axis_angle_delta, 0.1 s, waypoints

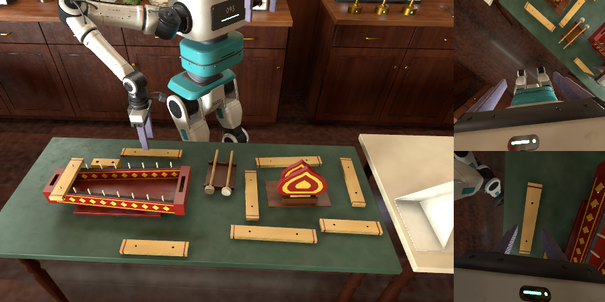R 159 -476 77, 0 0 -100, 66 -75 0, 63. L 305 -4 481, 0 0 -100, 0 -100 0, 128. Base. Camera 1018 -932 871, -51 53 -68, 72 69 0

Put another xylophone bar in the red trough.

right position: 0.2 0.3 -5.1; rotation: 0.53 -0.17 -0.83 0.1
left position: 0.0 0.0 0.0
base: 0.0 0.0 0.0
